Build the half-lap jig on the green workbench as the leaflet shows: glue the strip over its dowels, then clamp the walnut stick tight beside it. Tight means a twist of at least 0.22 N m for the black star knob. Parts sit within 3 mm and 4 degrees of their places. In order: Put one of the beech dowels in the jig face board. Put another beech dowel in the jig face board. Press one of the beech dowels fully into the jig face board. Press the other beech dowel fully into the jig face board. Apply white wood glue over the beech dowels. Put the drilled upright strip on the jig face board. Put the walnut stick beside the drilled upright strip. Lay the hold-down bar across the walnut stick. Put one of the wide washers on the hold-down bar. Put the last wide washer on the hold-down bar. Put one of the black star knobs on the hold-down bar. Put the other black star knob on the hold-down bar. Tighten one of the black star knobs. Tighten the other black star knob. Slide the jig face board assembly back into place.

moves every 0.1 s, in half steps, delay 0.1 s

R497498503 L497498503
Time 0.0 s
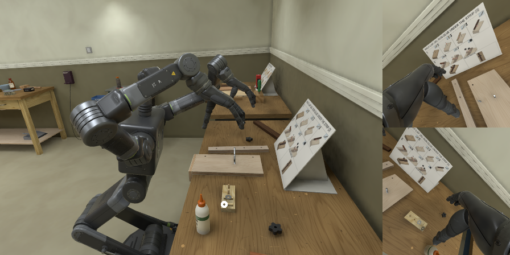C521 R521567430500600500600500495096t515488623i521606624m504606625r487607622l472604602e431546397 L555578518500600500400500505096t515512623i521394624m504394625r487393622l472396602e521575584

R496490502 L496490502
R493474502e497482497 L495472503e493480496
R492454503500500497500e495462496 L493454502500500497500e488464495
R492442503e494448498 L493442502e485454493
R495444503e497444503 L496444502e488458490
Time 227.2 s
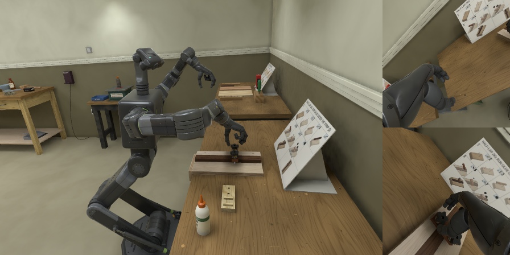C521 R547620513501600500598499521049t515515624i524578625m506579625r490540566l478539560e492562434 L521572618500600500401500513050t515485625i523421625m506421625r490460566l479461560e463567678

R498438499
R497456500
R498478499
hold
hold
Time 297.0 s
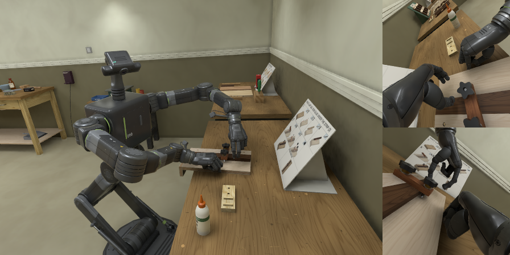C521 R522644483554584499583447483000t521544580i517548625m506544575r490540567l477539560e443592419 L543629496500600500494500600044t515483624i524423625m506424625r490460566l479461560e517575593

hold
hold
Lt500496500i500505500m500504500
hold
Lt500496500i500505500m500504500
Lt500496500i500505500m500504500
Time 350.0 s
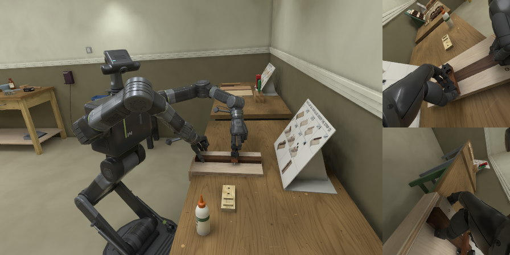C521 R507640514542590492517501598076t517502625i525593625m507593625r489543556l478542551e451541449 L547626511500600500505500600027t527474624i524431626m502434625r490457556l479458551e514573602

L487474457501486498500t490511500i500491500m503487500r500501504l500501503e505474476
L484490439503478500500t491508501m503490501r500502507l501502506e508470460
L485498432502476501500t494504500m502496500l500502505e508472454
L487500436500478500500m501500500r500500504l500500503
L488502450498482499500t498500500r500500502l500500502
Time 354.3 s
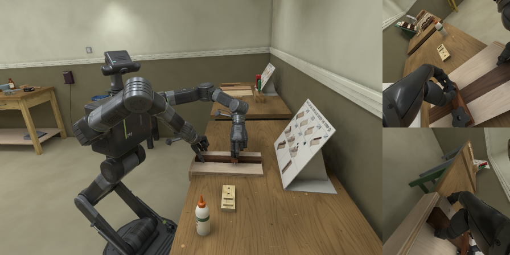C521 R507640514542590492517501598076t517502625i525593625m507593625r489543556l478542551e451541449 L543629494500600499527500596022t525471623i523434625m504434624r490460562l479461556e519575585

Lm502514494r500500497l500500498
Lt487470487l500499498
hold
Lt485470487r500499498l500499498
L494498500502508501500
L494498500503526500500t484470487i498517495r500499498l500499498
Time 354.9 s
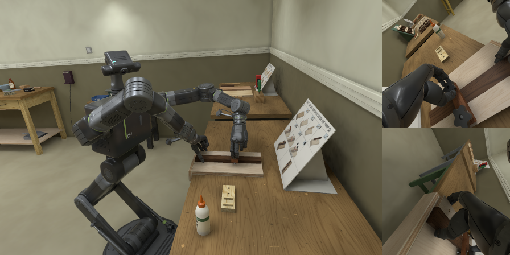C521 R507640514542590492517501598076t517502625i525593625m507593625r489543556l478542551e451541449 L543629494500600499528500596023t526471623i524434625m504434625r490459558l479459552e519575585

L493498499501544498500t483470487r500499499
L492498501500538500500
Lt491470488i498519494r499499499
hold
hold
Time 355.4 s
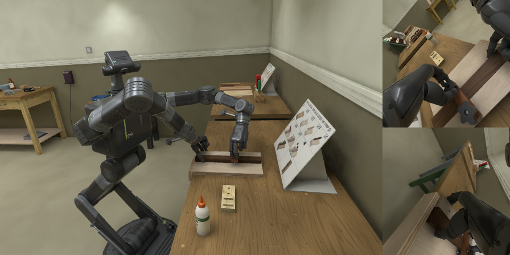C521 R507640514542590492517501599076t517502625i525593625m507593625r489543556l478542551e451541449 L544629494501600499545501589020t531469623i523433626m504435624r490458556l478458551e519578581

L492498501t492476491i498517495m501510495r500499500l500500501
L494498500t490490497i499506498m501501498r500501504l501502502
L494498500503506500500t487508501i500494499m501491500r500502508l501502504
L494496500t486515502i501490500m501488501l501502507
L494484500t484517502i502490500m502487501r500500504
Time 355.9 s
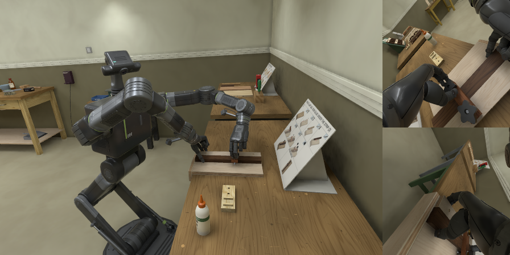C521 R507640514542590492517501599076t517502625i525593625m507593625r489543556l478542551e451541449 L543629494500600500547500588032t527475623i523427625m504428625r490460563l479461555e519578580

L503470500t484514501m502493501r500500502
L500462497t493504500i500499500m502498500r500500502l500500502e498478496
L498464499t499499500m501501500e498476499
L500476500t502497500
hold
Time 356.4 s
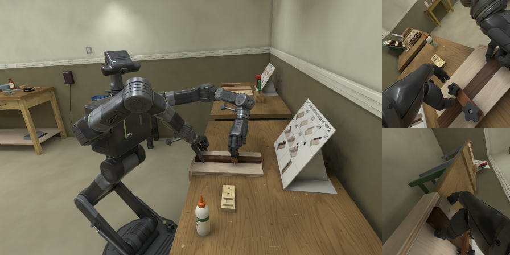C521 R507640514542590492517501598076t516502625i525593625m507593625r489543556l478542551e451541449 L543621494501600500548500588048t514485625i524423625m507422625r490460566l479461560e519574579

hold
hold
hold
Rt496520500i499489501m500491500 L497480500
Rt500499500i500499500m500499500 L495458503500498500500
Ri500501500m500501500 L487442518500494500500
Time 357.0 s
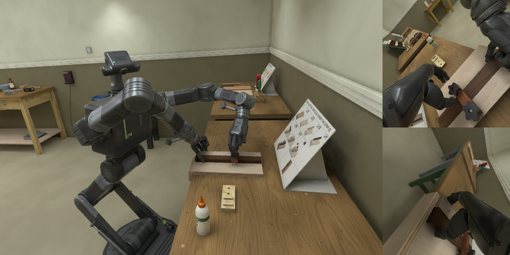C521 R507640514542590492517501599077t516502625i525593625m508593625r489543556l478542551e451541449 L543619494500600500548500588047t515484625i524423625m506422625r490460566l479461560e519572580

Rt500499500i500501500m500501500 L476442537500488500500
R497500497t500499500i500501500m500501500 L466446558500484500500
R490496499t500498500i500502500m500502500 L457454574500480500500e476472598
R490480499t501492500i499504501m499508500r500498503l501498502 L456458581500478500500
R494460498t500487498i498510499m499513500r500499503l501497503 L455458580500478500500
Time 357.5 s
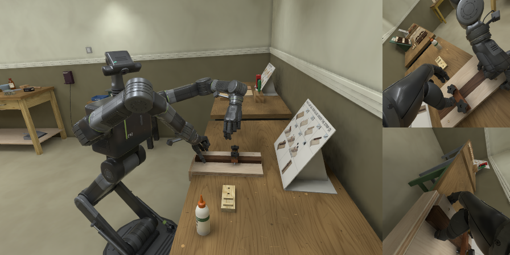C521 R508639514543590492517501599084t516498624i525597625m508597625r489543556l478542551e450540449 L537606508501600500535500593047t515484625i524423625m506422625r490460566l479461560e514565601

R496448499t499490498i499507499m499509500r501498506l500498505 L457462571502480501500
R496440499t499496499m499503500 L460466561502482501500
R487428497 L471474546502486501500
R472418492500504500500r500499504l500500504 L480480533500490500500
R445424481500508500500 L487488518
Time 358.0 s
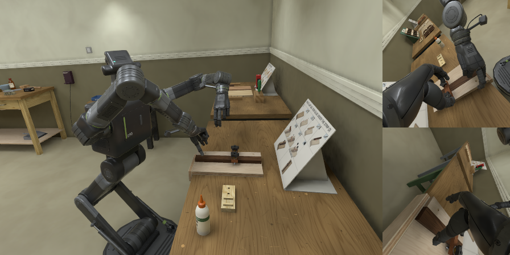C521 R506624513543590492517501599096t515488623i524606624m506607625r490541562l478539556e440525454 L528598524501600500520500598047t515484625i524423625m506422625r490460566l479461560e506565617

R419438472500512500500
R410448470500514500500r500500501
R417452470500512500500
R435462478500510500500 L498498499
R452474485499506502500
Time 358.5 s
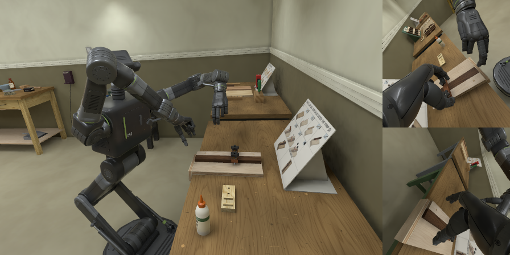C521 R488611507542590488526500596096t515488623i524606624m506606625r490540566l478539560e422513450 L527597525501600500519500598047t515484625i524423625m506422625r490460566l479461560e506565618

R474486491499504502500
hold
hold
hold
hold
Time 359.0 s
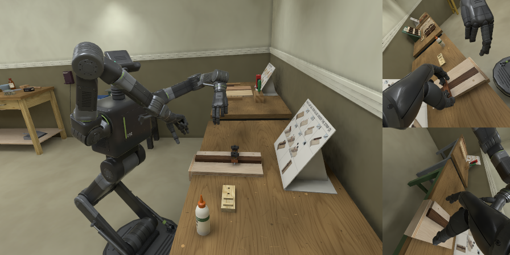C521 R482607505542590486530501595096t515488623i524606624m506606625r490540566l478539560e414510450 L527597526500600500519500598047t515484625i524423625m506422625r490460566l479461560e506565618

hold
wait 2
L496496499
hold
hold
L497498500
